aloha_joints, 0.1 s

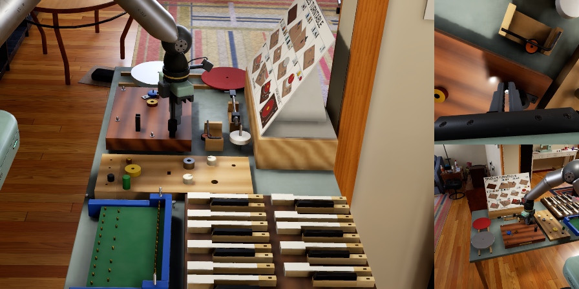R joints -38 43 -13 95 14 43 -9, 526 268 826, 0 0 -100, 47 -88 0, 7. Torso joints 485. Base. Camera 544 -1274 1673, 5 86 -51, 100 -3 5
[-0.670, 0.753, -0.233, 1.663, 0.238, 0.753, -0.164, 0.06, 0.485, 0.000, 0.000, 0.000]

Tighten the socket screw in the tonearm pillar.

[-0.668, 0.753, -0.230, 1.663, 0.232, 0.753, -0.177, 0.00, 0.485, 0.000, 0.000, 0.000]
